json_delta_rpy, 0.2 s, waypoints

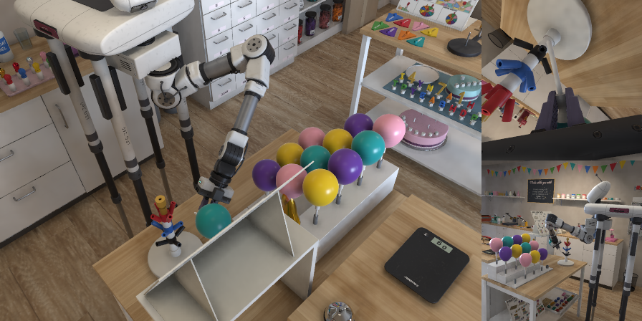R 606 -242 962, -1 -70 -71, 61 56 -56, 14. Base. Camera 1250 -767 2004, -47 54 -70, 78 63 -5

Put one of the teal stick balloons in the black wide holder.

{"arm": {"position": {"x": 26.9, "y": -50.9, "z": -7.0}, "rotation": {"roll": 0.4, "pitch": 2.7, "yaw": 3.5}, "grip": 0.00}, "base": {"forward": 0.0, "left": 0.1, "turn_left": 0.0}}
